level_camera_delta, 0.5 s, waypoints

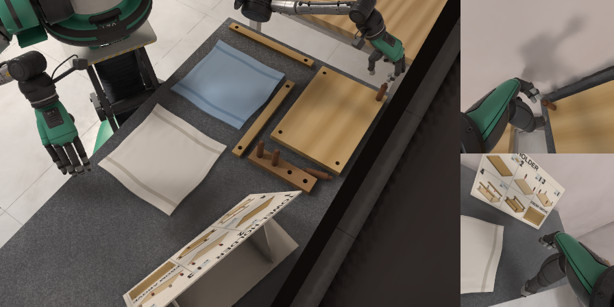R -367 864 528, 0 100 0, 46 0 -89, 96, tips 15 -12 123, 21 106 124, 4 106 125, -13 107 122, -28 104 102. L 442 950 837, 3 100 -1, -92 4 39, 34, tips 15 -22 124, 24 -72 125, 6 -72 125, -10 -41 66, -21 -39 59. Base. Camera 1077, 0 86 51, 100 0 0

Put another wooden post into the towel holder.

R500500500 L517532489501500504501t500500500i500500500m500500500r500500501l500500500 B500500500
